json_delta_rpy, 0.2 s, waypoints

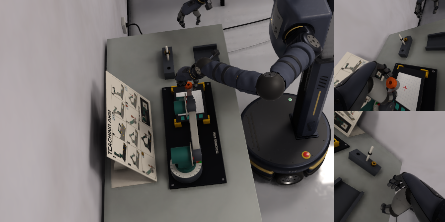R 477 -237 131, 0 1 -100, 100 1 0, 52, tips 15 13 124, 21 80 126, 4 80 125, -12 81 122, -28 82 109. L 520 178 174, 0 0 -100, -75 66 0, 41, tips 15 -19 124, 24 -75 125, 7 -75 125, -10 -40 66, -21 -39 60. Base. Camera 521 1337 1625, 6 -58 -81, -99 6 -12

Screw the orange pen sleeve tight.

{"right": {"position": {"x": -0.1, "y": -0.1, "z": 0.0}, "thumb": {"thumb_x": 0.8, "thumb_y": -0.7, "thumb_z": 0.0}, "index": {"index_x": -0.1, "index_y": -0.5, "index_z": 0.0}, "middle": {"middle_x": -0.1, "middle_y": -0.8, "middle_z": 0.1}, "ring": {"ring_x": 0.0, "ring_y": -0.3, "ring_z": 0.0}, "little": {"little_x": 0.1, "little_y": 0.2, "little_z": 0.0}}, "left": {"position": {"x": -0.6, "y": -0.8, "z": -0.1}, "rotation": {"roll": 0.0, "pitch": 0.0, "yaw": 14.5}, "thumb": {"thumb_x": 0.3, "thumb_y": 0.8, "thumb_z": 0.0}, "index": {"index_x": 0.0, "index_y": -0.1, "index_z": 0.0}, "ring": {"ring_x": 0.0, "ring_y": -0.1, "ring_z": 0.0}, "little": {"little_x": 0.3, "little_y": 0.1, "little_z": 0.0}}}
